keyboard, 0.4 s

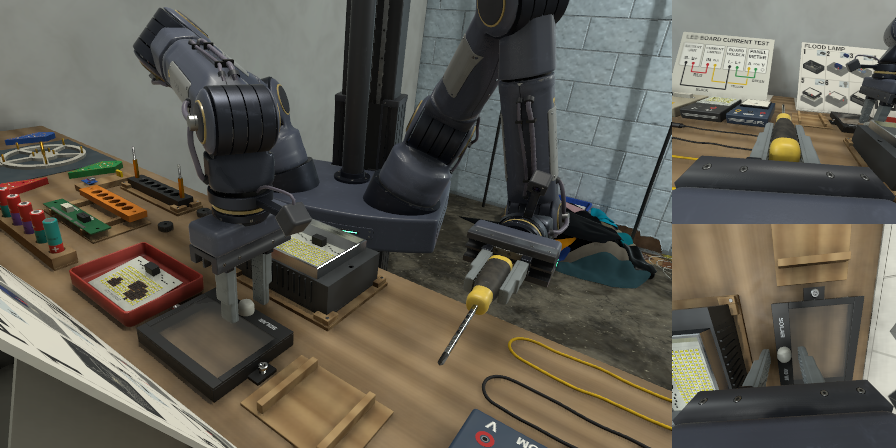R -95 329 455, 0 100 0, -62 0 -79, 39. L 193 286 445, -56 5 -83, -83 0 56, 29. Base. Camera 1163, 2 43 90, 100 -5 0

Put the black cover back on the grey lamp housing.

R> x39 L> x29
